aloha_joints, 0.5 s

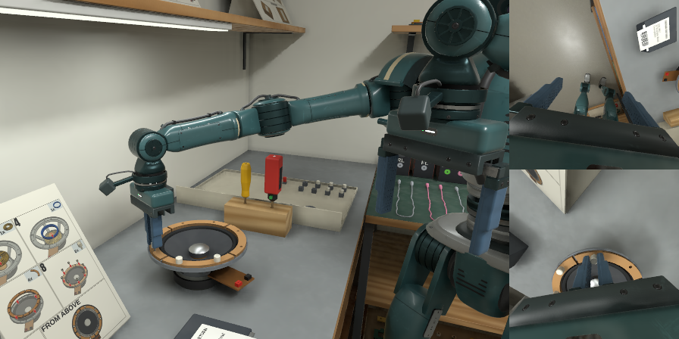R joints 75 36 -75 39 80 -84 -4, 605 -394 121, 0 4 -100, 11 -99 -4, 13. L joints 102 32 -83 96 -79 101 -115, 456 120 336, 0 0 -100, 0 -100 0, 110. Torso joints 468. Base. Camera 852 353 524, -53 -79 -30, -83 55 2
[1.773, 0.565, -1.456, 1.676, -1.375, 1.771, -2.001, 1.00, 1.312, 0.623, -1.308, 0.680, 1.394, -1.470, -0.070, 0.12, 0.468, 0.000, 0.000, 0.000]

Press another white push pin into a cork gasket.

[1.772, 0.563, -1.457, 1.671, -1.375, 1.772, -2.003, 1.00, 1.299, 0.613, -1.306, 0.658, 1.393, -1.455, -0.082, 0.00, 0.468, 0.000, 0.000, 0.000]
